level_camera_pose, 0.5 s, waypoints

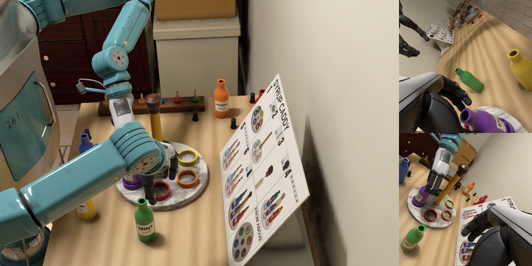R -108 779 773, 0 100 0, 33 0 94, 59, tips 15 10 124, 21 84 125, 4 84 125. L -210 890 1011, 6 100 -3, -34 5 94, 44, tips 15 -17 125, 23 -76 125, 6 -76 125. Base. Camera 1026, -2 64 77, 100 4 0
R473695443500600500533500594059t500500500i500500500m500500500 L448722503506600497466505594044t500500500i500500500m500500500 B500500500

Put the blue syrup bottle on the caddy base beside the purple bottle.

R473695443500600500533500594060t500501500 L446713503500600500473500596046t500501500m500499500
